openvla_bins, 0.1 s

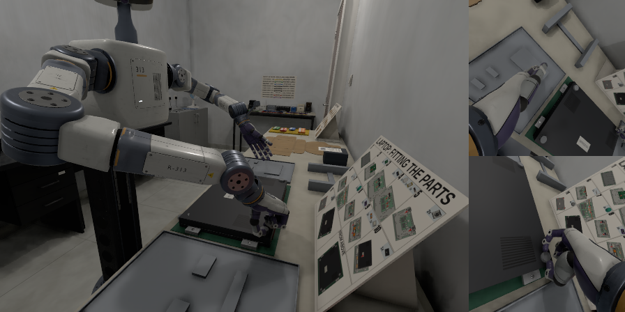R 80 196 586, 0 95 31, 85 -16 49, 4, tips 6 33 107, 28 59 108, 7 45 70, -10 41 63, -22 40 56. L 98 -30 1003, 0 74 -67, -68 -49 -54, 30, tips 56 -104 74, 27 -143 97, 4 -154 102, -18 -145 97, -40 -123 85. Base. Camera 380, 3 -95 -30

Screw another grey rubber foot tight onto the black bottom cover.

128 128 128 128 128 128 0 129 128 128 127 129 128 128 128 128 128 128 128 128 128 128 128 128 128 128 128 128 78 128 128 128 128 128 128 128 128 128 128 128 128 128 128 128 128 128 128
